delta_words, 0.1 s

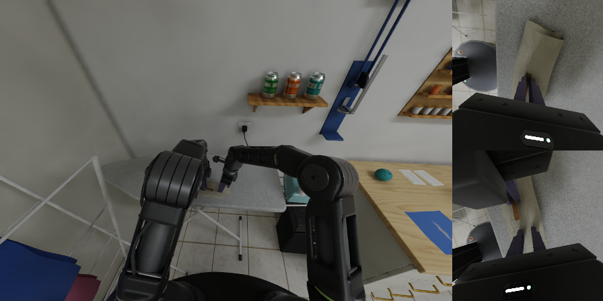R -27 659 476, -29 96 5, 19 0 98, 20. L -117 653 478, -1 100 -1, 22 1 98, 9. Camera 1560, 0 65 76, 100 0 0

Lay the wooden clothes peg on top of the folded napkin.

R down 1 open 1 L right 0 close 9
